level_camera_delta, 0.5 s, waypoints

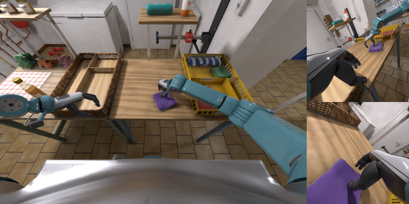R 62 547 431, -2 100 5, -39 -5 92, 52, tips 15 11 124, 21 78 125, 4 78 125. L -282 420 228, 40 92 -2, -51 20 -84, 41, tips 15 -19 125, 21 -75 125, 4 -75 125. Base. Head 0 57. Camera 582, 0 84 54, 100 0 0

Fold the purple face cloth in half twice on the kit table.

R501478500500488500496t500504500i500501500m500501500 Lt500500500i500500500m500500500 B500500500
